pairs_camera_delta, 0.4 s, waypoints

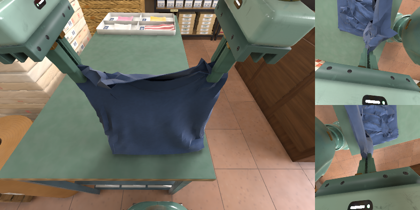R 102 -58 233, -9 50 86, 0 -86 50, 3. L -143 -57 233, 9 51 86, 0 86 -51, 4. Base. Head 0 52. Camera 1279, 0 -62 -79

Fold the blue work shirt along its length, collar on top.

R: position x=+0 y=-11 z=+34 rotation rx=-0.8 ry=+0.2 rz=-0.1 grip=-3 | L: position x=+0 y=-7 z=+31 rotation rx=+0.1 ry=-0.1 rz=+0.0 grip=-2 | base forward=+0 left=+0 turn_left=+0.0 | head pan=+0.1 tilt=+0.0
